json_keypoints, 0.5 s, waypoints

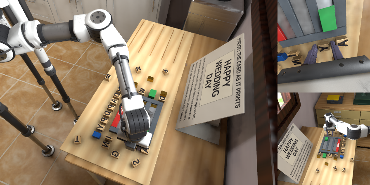R 791 66 32, -1 1 -100, 96 28 -1, 40. Base. Camera 897 -122 710, -28 49 -82, 81 58 7
{"arm": {"points": [792.2, 65.6, 151.7, 762.3, 58.1, 31.9, 819.7, 74.5, 31.4]}, "base": [0.0, 0.0, 0.000]}

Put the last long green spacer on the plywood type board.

{"arm": {"points": [795.7, 111.7, 186.7, 766.1, 104.0, 66.9, 823.5, 120.4, 66.5]}, "base": [-0.2, -0.1, 0.000]}
